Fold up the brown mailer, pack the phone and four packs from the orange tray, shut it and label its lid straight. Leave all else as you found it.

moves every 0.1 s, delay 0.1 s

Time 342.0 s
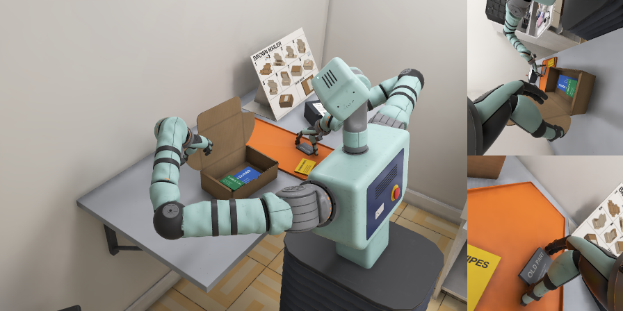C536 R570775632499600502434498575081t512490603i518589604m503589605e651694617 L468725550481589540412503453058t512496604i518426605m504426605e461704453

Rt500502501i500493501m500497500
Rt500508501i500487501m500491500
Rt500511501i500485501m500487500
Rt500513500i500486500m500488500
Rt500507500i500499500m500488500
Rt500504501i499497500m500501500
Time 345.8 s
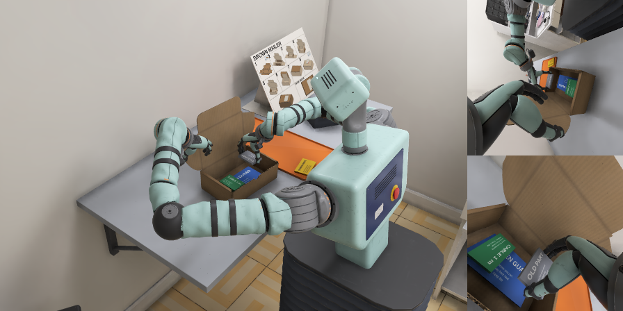C536 R511752587499600502430498571065t512498604i518575605m503576605e581720622 L468725549481589540412503453058t512496604i518426605m504426605e461704453

R501498499
hold
R501505499
R501516500
R502527500
R502533500
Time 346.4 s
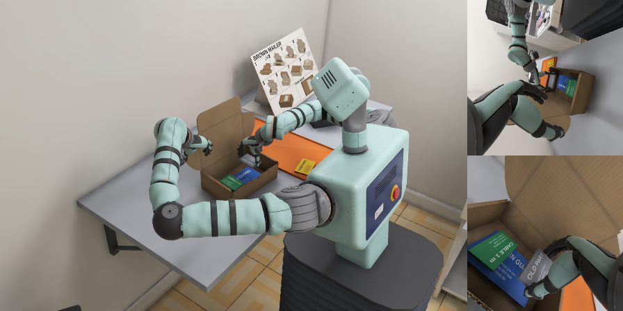C536 R511758587499600502430498571065t512498604i518575605m503576605e582723621 L468725549481589540412503453058t512496604i518426605m504426605e461704453

R501531500
R501524499
R502514499
R501505499
R501500500t500508501i500494501m500498500
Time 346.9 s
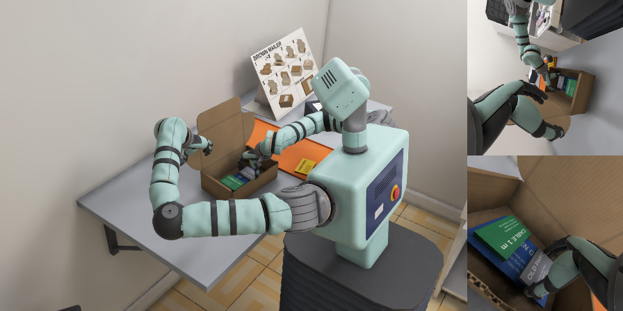C536 R511771587499600502430498571065t512498604i518575605m503576605e585733618 L468725549481589540412503453058t512496604i518426605m504426605e461704453

Rt500499500i500499500m500499500
Ri500501500m500501500
Rt500499500i500502500m500502500
Rt500499500i500502500m500503500
R501498499500499500500t500498500i500503500m500503500
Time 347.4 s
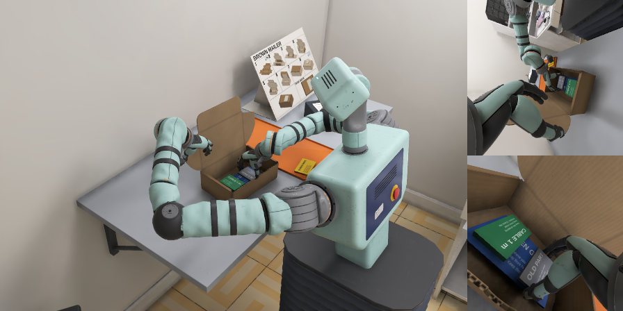C536 R511771587499600502430498571069t512496604i518578605m503578605e585733618 L468725549481589540412503453058t512496604i518426605m504426605e461704453

Rt500493499i500510499m500509500
Rt500495500i500509500
Rt501499500
Ri499501500
hold
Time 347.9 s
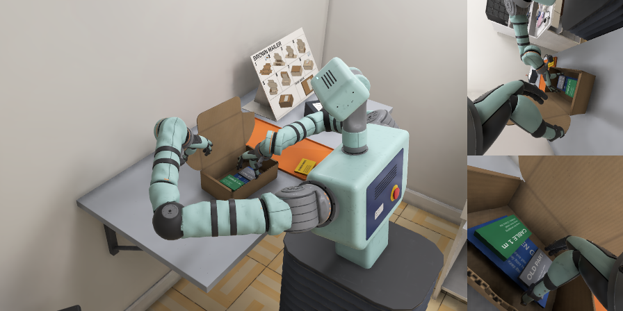C536 R511771587499600502429498570081t513492604i518588605m503587605e585733619 L468725549481589540412503453058t512496604i518426605m504426605e461704453

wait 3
R501484500
R501469500
R502459501
R506454503
R519462511500499500500e515478512
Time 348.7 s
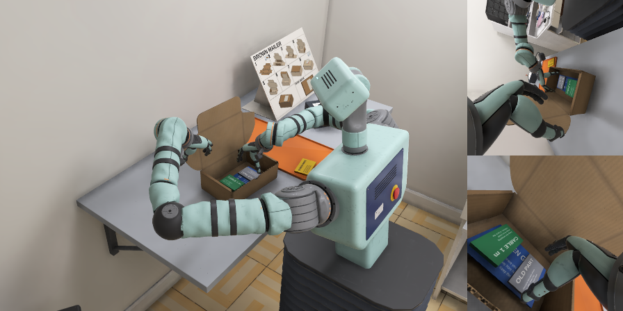C536 R511760588499600502429498570081t513492604i517588605m503587605e584726621 L468725549481589540412503453058t512496604i518426605m504426605e461704453

R532476521500497500500
R541487527500497500500
R543492530500497499500
R540494534500496499500
R537494537500496499500t500505501i500495501m500497500e564490500
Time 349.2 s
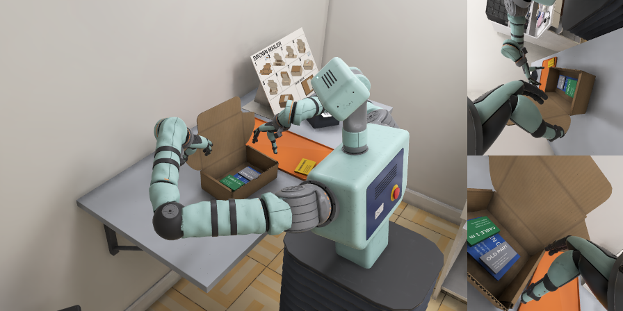C536 R528748599498600502426498567081t513492604i517588605m503587605e605717628 L468725549481589540412503453058t512496604i518426605m504426605e461704453

R532494540500496499500t500511501i500490501m500492500
R527494543500496500500t500514500i500487500m500488500
R521494546500495500500i500490500m500488500
R517494548501495500500t500502500i500499500m500499500
R513494548501495500500t499502500i500499500m500499500
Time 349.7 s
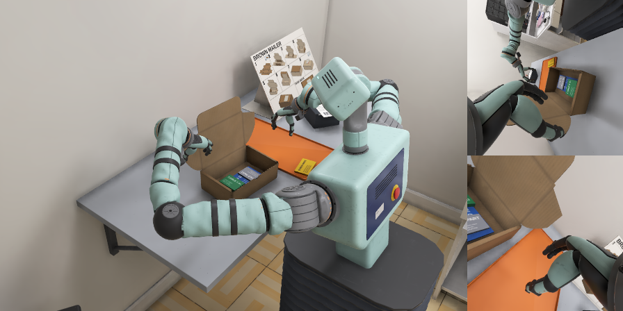C536 R544745622499600501420498560057t513505605i517574605m503576605e636708625 L468725549481589540412503453058t512496604i518426605m504426605e461704453

R511494545500495500500i500498500m500497500
R509495538500496500500t500502500
R506496528501497500500
R504497515
R502498504
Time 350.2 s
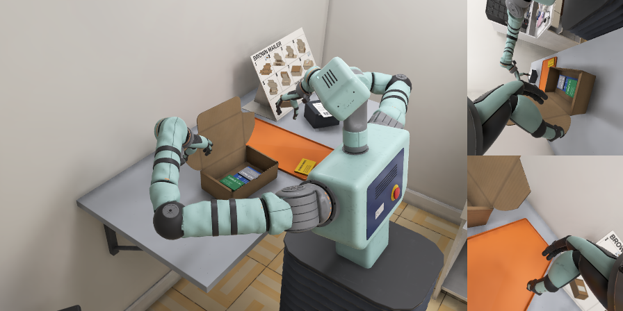C536 R550743645498600501415498553052t513507605i517572606m503572605e644702621 L468725550481589540412503453058t512496604i518426605m504426605e461704453

hold
hold
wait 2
R501499498
hold
R501498498
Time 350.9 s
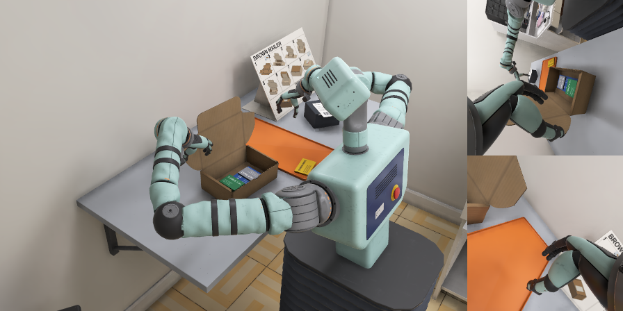C536 R550743646499600501415498553052t513507605i517572606m503572605e644702621 L468725550481589540412503453058t512496604i518426605m504426605e461704453

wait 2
B499500498
B496503488
B490507472
B484510459
B483510456
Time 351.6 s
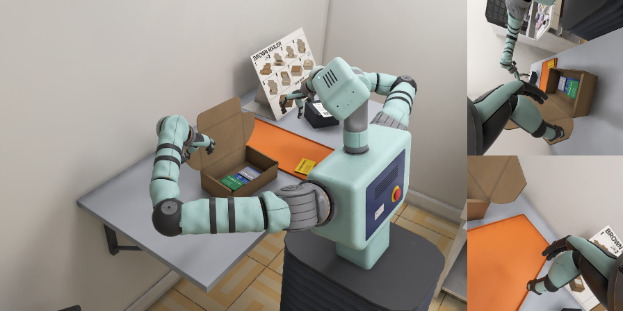C536 R557744645499600501418499557052t513507605i517572606m503572605e650702616 L470725553483590541410503456058t512496604i518426605m504426605e460704456

B487508464
B493504481
hold
hold
hold
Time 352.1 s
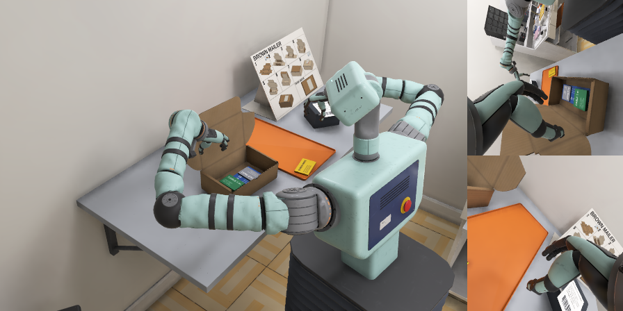C536 R575743640499600501424498565052t513507605i517572606m503572605e664703604 L480725557487589543406503466058t513496604i518426605m504426605e459704464

hold
hold
hold
hold
hold
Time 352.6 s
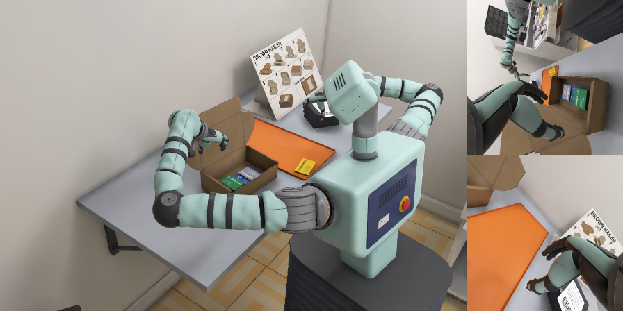C536 R575743641499600501424498565052t513507605i517572606m503572605e664702604 L480725557487589543406502466058t513496604i518426605m504426605e459704463

hold
R499501488500498500500
R496504475500496500500
R493507465500495500500
R491511459500493500500
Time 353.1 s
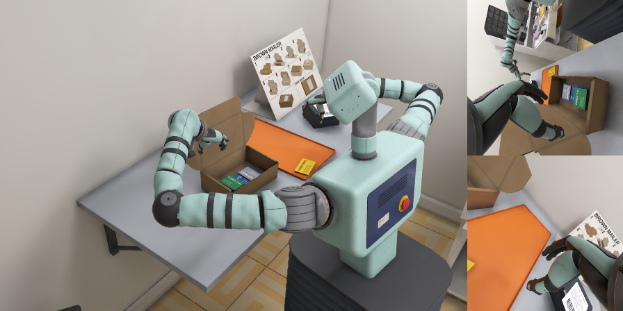C536 R573744636499600501422498563052t513507605i517572606m503572605e665702603 L480725558487589543406503466058t513496604i518426605m504426605e459704464

R491515456500492500500
R491519455500492501500
R492523457499493501500
R492524462499494500500
R494522471500496500500
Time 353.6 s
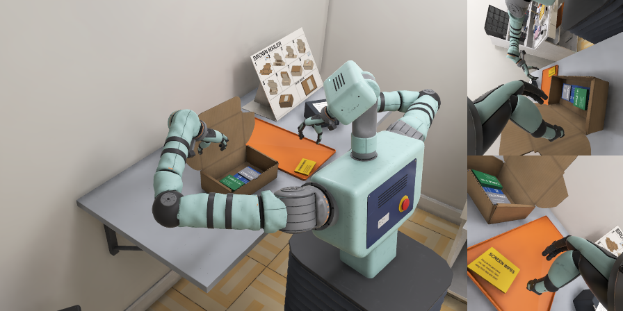C536 R568754613498600501414498552052t513507605i517572606m503572605e664709604 L479725558487589543406503466058t513496604i518426605m504426605e459704464

R496518479500497500500
R498509489
R500502496
hold
hold
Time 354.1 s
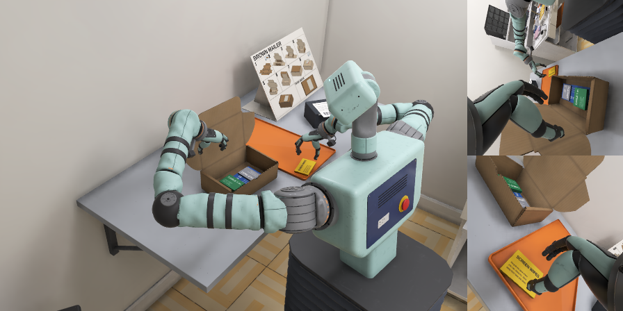C536 R566763604498600501412498547052t513507605i517572606m503572605e661718604 L479725558487589543406503466058t513496604i518426605m504426605e459704464

hold
hold
hold
R501499500
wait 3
R503506505500499500500t500495500i500504500m500505500
R505515510
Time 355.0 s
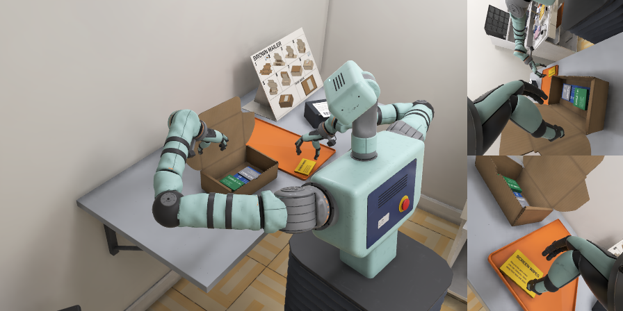C536 R566763604498600501412498547052t513507605i517572606m503572605e661718604 L479725558487589543406503466058t513496604i518426605m504426605e459704464

R505520511
R505521510500499500500
R504518506e503514494
R502513501
R500506499
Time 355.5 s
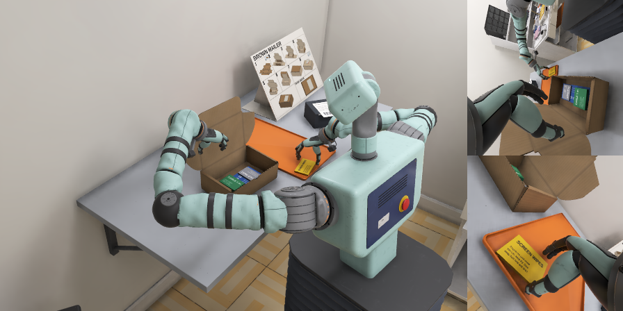C536 R568773609498600500411498546061t513502605i517576606m503577605e664723601 L479725558487589543406503466058t513496604i518426605m504426605e459704464

hold
Rt500505500i500496500m500494500
Rt501511500i500490500m500489500
Rt501512500i500490500m500488500
Rt501512500i500490500m500488500
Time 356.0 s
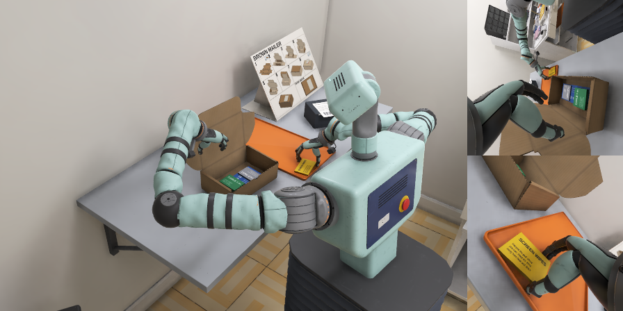C536 R568775609499600501411499546055t512504604i517571606m503572605e664725601 L479725558487589543406503466058t513496604i518426605m504426605e459704464

Rt500504500i500500499m500500499
Rt501512500i500496499m500499499
Rt501519499i500492499m500497499
R501496500t501520498i500490499m500495499
R501488500t501521498i500489499m500494499
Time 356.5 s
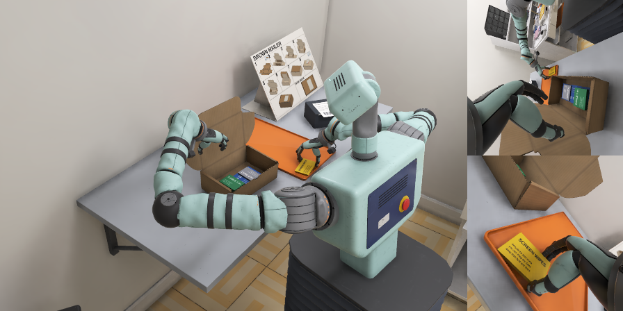C536 R568775609499600501411499546050t512506605i518568605m503569605e664725601 L479725558487589543406503466058t513496604i518426605m504426605e459704464

R498476499t501519498i500488499m500493499
R495466499
R487463500500503501500
R474466502500507501500
R464473500500509500500
